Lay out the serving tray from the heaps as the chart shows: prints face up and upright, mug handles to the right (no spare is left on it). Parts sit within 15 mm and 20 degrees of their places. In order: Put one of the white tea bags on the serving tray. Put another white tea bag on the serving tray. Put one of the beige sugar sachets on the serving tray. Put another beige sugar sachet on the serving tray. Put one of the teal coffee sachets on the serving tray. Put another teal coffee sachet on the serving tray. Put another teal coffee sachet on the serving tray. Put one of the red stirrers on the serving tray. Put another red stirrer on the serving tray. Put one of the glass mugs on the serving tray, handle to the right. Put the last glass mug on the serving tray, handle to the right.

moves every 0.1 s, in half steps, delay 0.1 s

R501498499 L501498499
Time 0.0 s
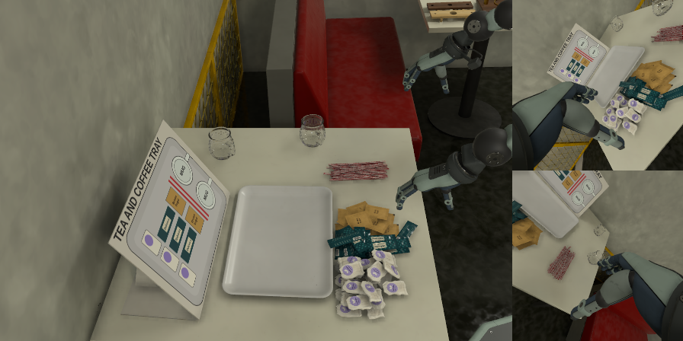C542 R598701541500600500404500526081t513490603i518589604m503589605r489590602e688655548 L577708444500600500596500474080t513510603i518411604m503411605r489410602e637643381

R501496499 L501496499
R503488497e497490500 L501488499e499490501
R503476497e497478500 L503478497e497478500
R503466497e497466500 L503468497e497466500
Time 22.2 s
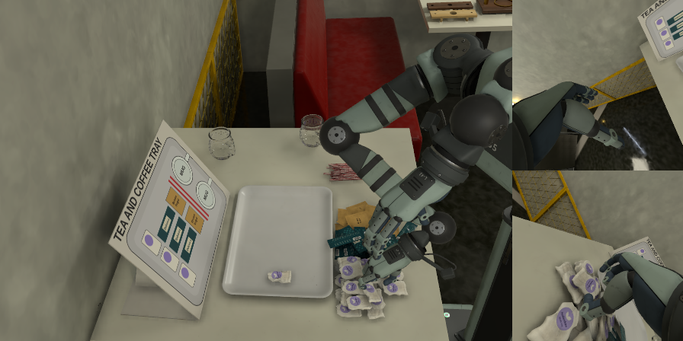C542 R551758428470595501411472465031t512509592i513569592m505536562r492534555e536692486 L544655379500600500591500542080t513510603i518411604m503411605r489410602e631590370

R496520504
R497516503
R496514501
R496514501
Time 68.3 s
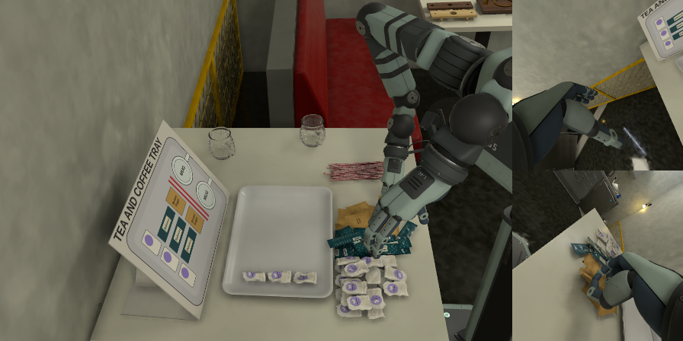C542 R573761499487598487477484404000t514533591i516543592m506537554r492535548e565661562 L544655380500600500591500542080t513510603i518411604m503411605r489410602e631590370

hold
hold
hold
hold
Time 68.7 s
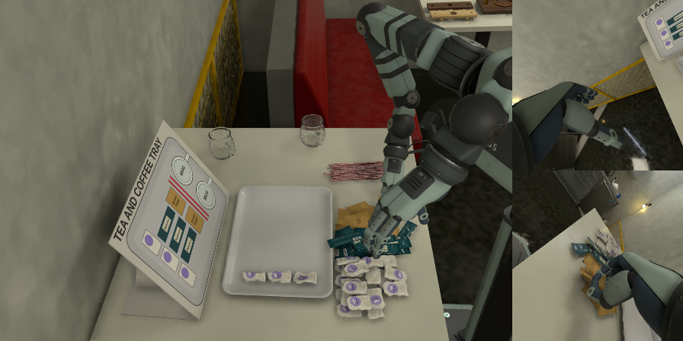C542 R573761499487598487477484404000t514534591i516543592m506537554r492535548e566661562 L544655380500600500591500542080t513510603i518411604m503411605r489410602e631590370

hold
hold
hold
hold
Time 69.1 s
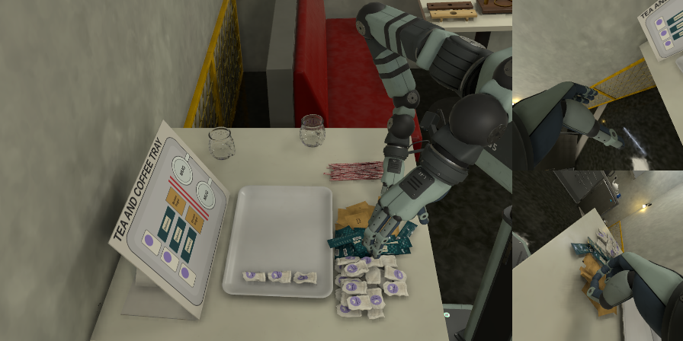C542 R573761499486598487477484404000t514534591i516543592m506537554r492535548e566661562 L544655380500600500591500542080t513510603i518411604m503411605r489410602e631590370

hold
hold
hold
hold
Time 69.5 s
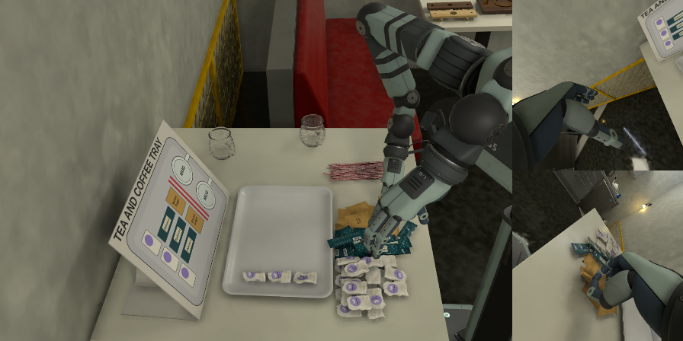C542 R573761499487598487477484404000t514534591i516543592m506537554r492535548e566661562 L544655380500600500591500542080t513510603i518411604m503411605r489410602e631590370

hold
hold
hold
hold
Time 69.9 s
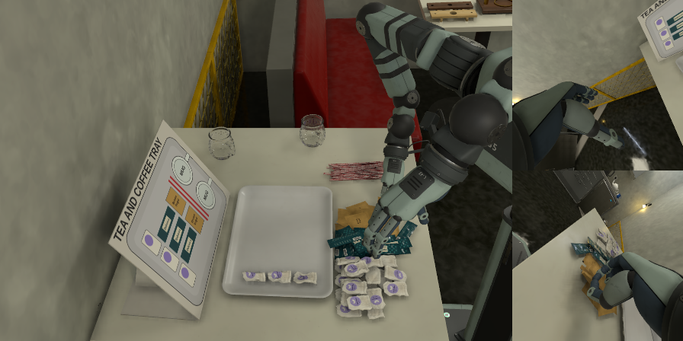C542 R573761499487598487477484404000t514534591i516543592m506537554r492535548e566661562 L544655380500600500591500542080t513510603i518411604m503411605r489410602e631590370

hold
hold
hold
hold
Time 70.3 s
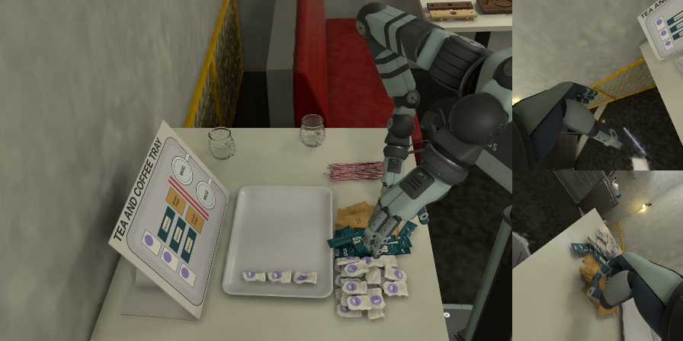C542 R573761499487598487477484404000t514534591i516543592m506537554r492535548e566661562 L544655380500600500591500542080t513510603i518411604m503411605r489410602e631590370

hold
hold
hold
hold
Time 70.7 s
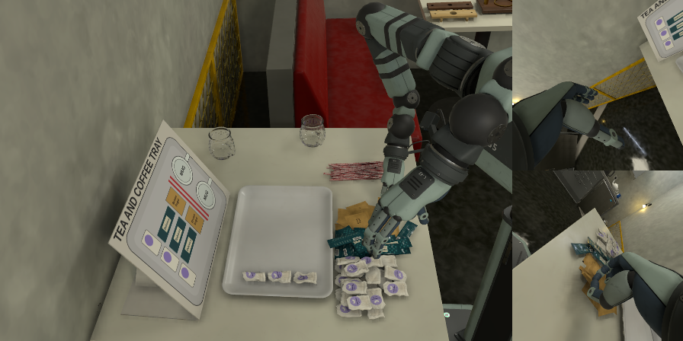C542 R573761499487598487477484404000t514534591i516543592m506537554r492535548e566661562 L544655380500600500591500542080t513510603i518411604m503411605r489410602e631590370

hold
R501484499
R499468499
R493462498
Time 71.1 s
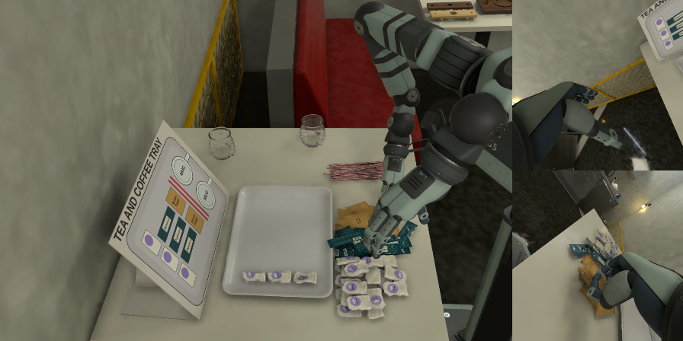C542 R573758499486598487477484404000t514534591i516543592m506537554r492535548e564660561 L544655380500600500591500542080t513510603i518411604m503411605r489410602e631590370

R483464497
R463474491499498501500t501505497
R445486483497498500500
R435494479497498500500
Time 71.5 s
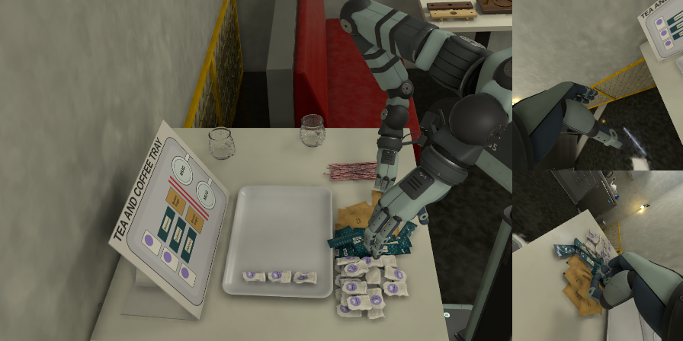C542 R567752497486598486478484404000t514533591i516543592m506537554r492535548e554654554 L544655380500600500591500542080t513510603i518411604m503411605r489410602e631590370

R430498476497498500500
R430500476496498498500
R427500476496498498500
R428500477497498500500e486486486
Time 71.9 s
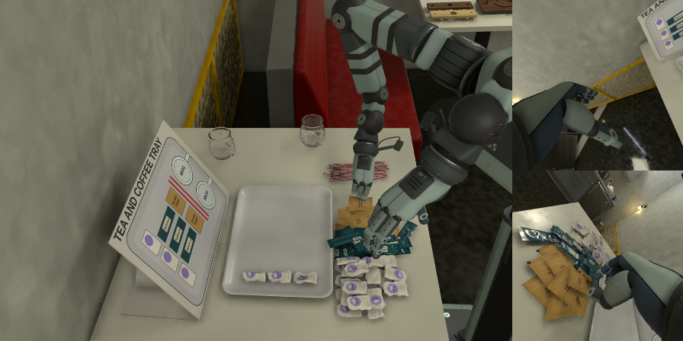C542 R551752493488598483479481404000t514533591i516543592m506537554r492535548e548649549 L544655380500600500591500542080t513510603i518411604m503411605r489410602e631590370

R430500476497498500500e489492488
R431500477497498500500
R430500478497498500500
R428500477497496500500
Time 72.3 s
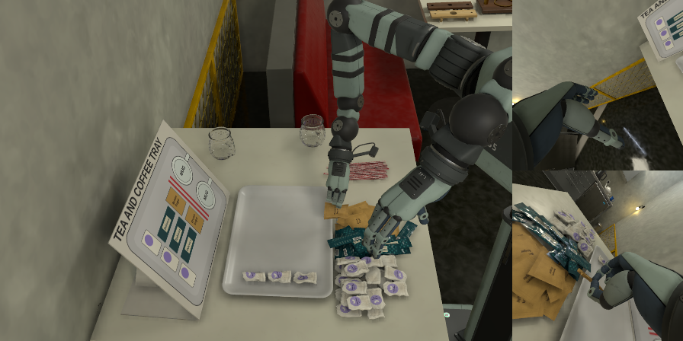C542 R535752488489598481481479404000t514533591i516543592m506537554r492535548e546648546 L544655380500600500591500542080t513510603i518411604m503411605r489410602e631590370

R430500476
R430500476497498497500
R431500477496498498500
R438506481497498500500
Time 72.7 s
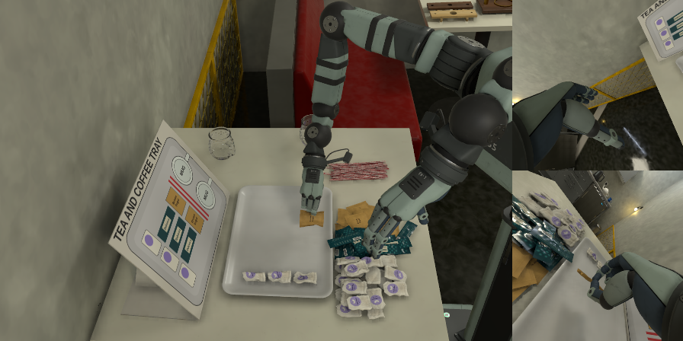C542 R519753483491597479483477404000t514533591i516543592m506537554r492535548e541649540 L544655380500600500591500542080t513510603i518411604m503411605r489410602e631590370

R449512485
R472524491499500501500
R492532497
R501530504500500500500
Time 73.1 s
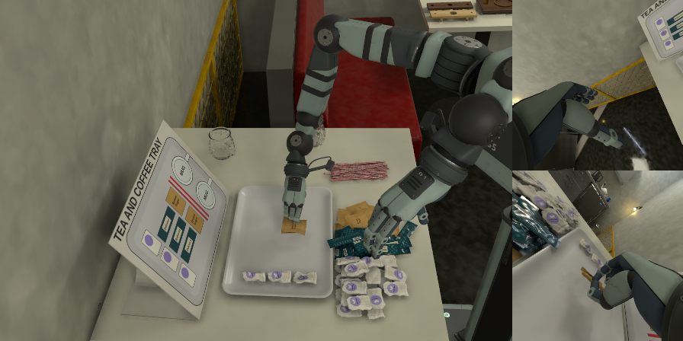C542 R509757480491597477483476404000t514533591i516543592m506537554r492535548e537654535 L544655380500600500591500542080t513510603i518411604m503411605r489410602e631590370

R503524509503500500500
R504520513506500500500
R504518513506500500500
R503518511507500499500
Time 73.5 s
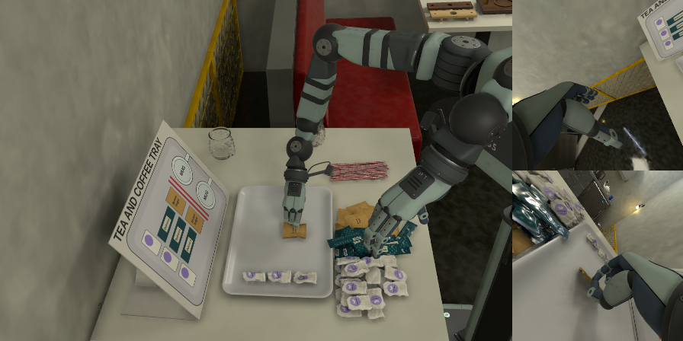C542 R509763482491598480483478404000t514533591i516543592m506537554r492535548e536659533 L544655380500600500591500542080t513510603i518411604m503411605r489410602e631590370

R503518509508500500500
R503516506510500499500
R503514506510500499500
R503508503
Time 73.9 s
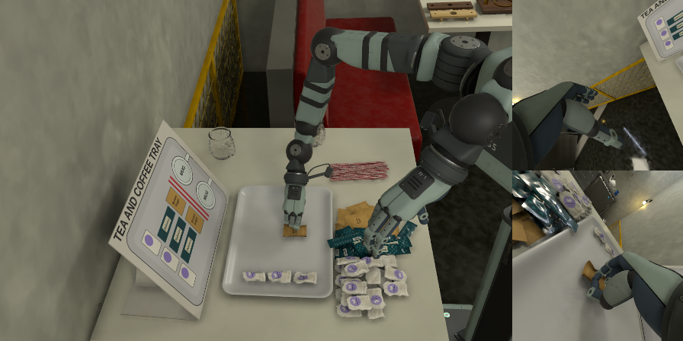C542 R509767484492599486483485403000t514533591i516543592m506537554r492535548e535660531 L544655380500600500591500542080t513510603i518411604m503411605r489410602e631590370

hold
hold
hold
hold
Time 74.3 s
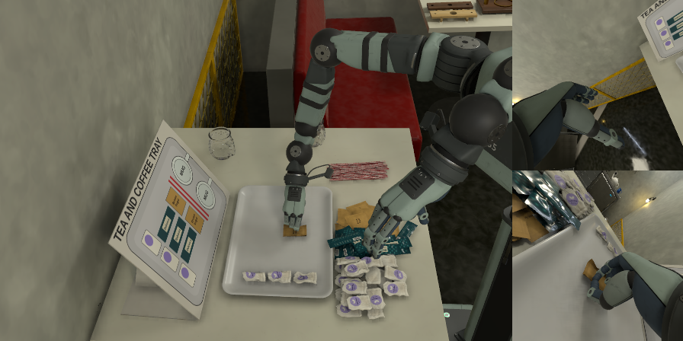C542 R509768485492599487483486402000t514533591i516543592m506537554r492535548e534660530 L544655380500600500591500542080t513510603i518411604m503411605r489410602e631590370

hold
hold
hold
hold
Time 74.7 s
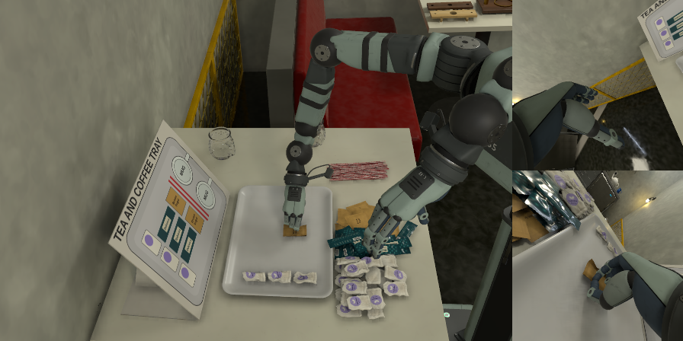C542 R509768485492599487483486402000t514533591i516543592m506537554r492535548e534660530 L544655380500600500591500542080t513510603i518411604m503411605r489410602e631590370

hold
hold
hold
hold
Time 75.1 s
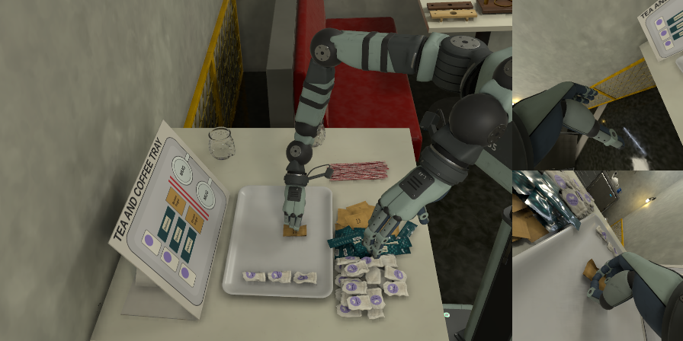C542 R509768485492599487483486402000t514533591i516542592m506537554r492535548e534660530 L544655380500600500591500542080t513510603i518411604m503411605r489410602e631590370

hold
hold
hold
hold
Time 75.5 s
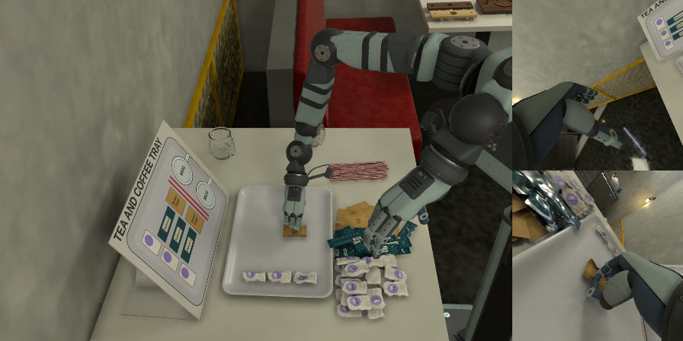C542 R509768485492599487483486402000t514533591i516542591m506537554r492535548e534660530 L544655380500600500591500542080t513510603i518411604m503411605r489410602e631590370

hold
hold
hold
hold
